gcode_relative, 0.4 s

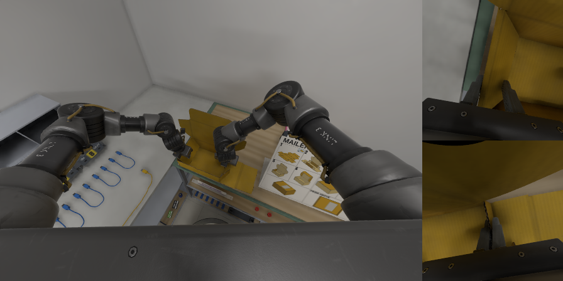R 482 -97 54, 30 -14 -94, -41 -91 0, 2. L 516 137 69, 20 -8 -98, -42 -91 -1, 38. Base. Head -1 54. Camera 121 0 755, 58 -1 -81, -2 -100 0

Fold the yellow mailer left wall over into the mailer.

T1 G91 G1 X0.0 Y0.0 Z0.0 A0.0 B0.0 C0.0 S0.2
T2 G91 G1 X3.3 Y5.8 Z-10.7 A-0.2 B0.2 C0.0 S27.7
